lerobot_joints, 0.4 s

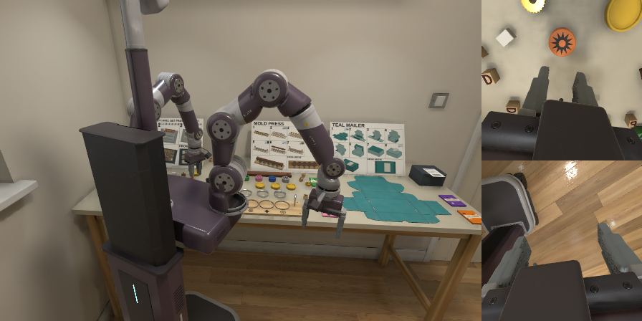R joints 74 -2 39 108 0 35 -75, 142 -477 147, 0 0 -100, 0 -100 0, 94. L joints -1 20 31 107 -11 21 83, 398 196 67, 3 7 -100, 95 -31 0, 35. Torso joints 684. Base. Camera -561 -536 674, 82 40 -41, 44 -90 1
{"right_j1.pos": 74.5, "right_j2.pos": -2.3, "right_j3.pos": 38.9, "right_j4.pos": 108.4, "right_j5.pos": 0.4, "right_j6.pos": 35.1, "right_j7.pos": -74.9, "right_grip.pos": 100, "left_j1.pos": -1.3, "left_j2.pos": 19.9, "left_j3.pos": 31.4, "left_j4.pos": 106.9, "left_j5.pos": -11.1, "left_j6.pos": 20.7, "left_j7.pos": 83.3, "left_grip.pos": 37, "t1.pos": 683.8, "forward.pos": 0.0, "left.pos": 0.0, "turn_left.pos": 0.0}

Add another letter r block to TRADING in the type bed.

{"right_j1.pos": 74.5, "right_j2.pos": -2.3, "right_j3.pos": 38.9, "right_j4.pos": 108.4, "right_j5.pos": 0.4, "right_j6.pos": 35.1, "right_j7.pos": -74.9, "right_grip.pos": 100, "left_j1.pos": -1.3, "left_j2.pos": 19.9, "left_j3.pos": 31.4, "left_j4.pos": 106.9, "left_j5.pos": -11.1, "left_j6.pos": 20.7, "left_j7.pos": 83.3, "left_grip.pos": 37, "t1.pos": 683.8, "forward.pos": 90.6, "left.pos": -84.8, "turn_left.pos": 0.1}
